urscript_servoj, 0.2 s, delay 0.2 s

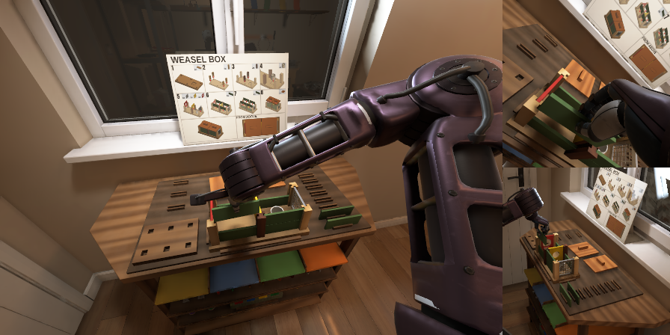R joints 128 30 -117 130 73 -71 105, 435 -44 171, 0 0 -100, 100 -4 0, 3, tips 12 31 104, 20 46 106, 5 48 105, -8 34 50, -18 33 46. Torso joints 574. Base. Head -12 36. Camera 137 -20 510, 79 -17 -59, -21 -98 0
servoj([2.2342, 0.5179, -2.0482, 2.2692, 1.2728, -1.2325, 1.8317])
rq_move(244)
set_thumb([0.012, 0.031, 0.104])
set_index([0.020, 0.046, 0.106])
set_middle([0.005, 0.048, 0.105])
set_ring([-0.008, 0.034, 0.050])
set_little([-0.018, 0.033, 0.046])
set_torso([0.574])
set_base([0.000, 0.000, 0.0000])
set_head([-0.2136, 0.6304])

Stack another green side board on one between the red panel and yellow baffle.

servoj([2.2221, 0.5143, -2.0518, 2.2710, 1.2580, -1.2325, 1.8424])
rq_move(255)
set_thumb([0.014, 0.037, 0.102])
set_index([0.019, 0.043, 0.104])
set_middle([0.005, 0.044, 0.103])
set_ring([-0.008, 0.035, 0.049])
set_little([-0.018, 0.034, 0.045])
